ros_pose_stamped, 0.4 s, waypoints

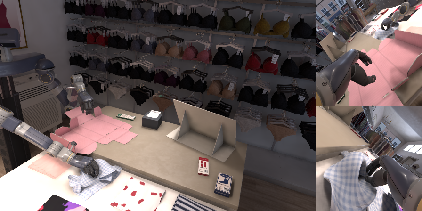R 794 -107 -10, 49 11 -87, 82 27 50, 5, tips 15 38 124, 24 59 126, 6 57 126, -10 40 64, -21 39 58. L 441 203 123, 14 -13 -98, -96 24 -17, 41, tips 15 -19 124, 24 -75 126, 6 -75 125, -10 -40 66, -21 -39 59. Base. Camera 1460 -783 820, -40 82 -41, 88 46 7
right_pose: {position: {x: 0.7936, y: -0.1070, z: -0.0104}, orientation: {x: 0.571, y: 0.779, z: 0.195, w: 0.169}}
right_gripper: {position: 0.0053}
right_thumb: {thumb_x: 0.0151, thumb_y: 0.0379, thumb_z: 0.1240}
right_index: {index_x: 0.0240, index_y: 0.0593, index_z: 0.1255}
right_middle: {middle_x: 0.0062, middle_y: 0.0572, middle_z: 0.1255}
right_ring: {ring_x: -0.0096, ring_y: 0.0402, ring_z: 0.0644}
right_little: {little_x: -0.0210, little_y: 0.0389, little_z: 0.0584}
left_pose: {position: {x: 0.4415, y: 0.2033, z: 0.1235}, orientation: {x: -0.609, y: 0.787, z: -0.096, w: 0.014}}
left_gripper: {position: 0.0409}
left_thumb: {thumb_x: 0.0148, thumb_y: -0.0190, thumb_z: 0.1243}
left_index: {index_x: 0.0237, index_y: -0.0747, index_z: 0.1256}
left_middle: {middle_x: 0.0060, middle_y: -0.0750, middle_z: 0.1251}
left_ring: {ring_x: -0.0100, ring_y: -0.0400, ring_z: 0.0658}
left_little: {little_x: -0.0210, little_y: -0.0390, little_z: 0.0595}
base: {forward: 0.0000, left: 0.0000, turn_left: 0.000}

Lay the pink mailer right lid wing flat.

right_pose: {position: {x: 0.7837, y: -0.1125, z: 0.0790}, orientation: {x: 0.571, y: 0.779, z: 0.195, w: 0.169}}
right_gripper: {position: 0.0079}
right_thumb: {thumb_x: 0.0151, thumb_y: 0.0351, thumb_z: 0.1241}
right_index: {index_x: 0.0239, index_y: 0.0583, index_z: 0.1254}
right_middle: {middle_x: 0.0063, middle_y: 0.0582, middle_z: 0.1255}
right_ring: {ring_x: -0.0096, ring_y: 0.0402, ring_z: 0.0664}
right_little: {little_x: -0.0210, little_y: 0.0389, little_z: 0.0594}
left_pose: {position: {x: 0.4410, y: 0.2034, z: 0.1239}, orientation: {x: -0.609, y: 0.787, z: -0.096, w: 0.014}}
left_gripper: {position: 0.0412}
left_thumb: {thumb_x: 0.0150, thumb_y: -0.0195, thumb_z: 0.1243}
left_index: {index_x: 0.0237, index_y: -0.0746, index_z: 0.1256}
left_middle: {middle_x: 0.0059, middle_y: -0.0742, middle_z: 0.1250}
left_little: {little_x: -0.0207, little_y: -0.0391, little_z: 0.0596}
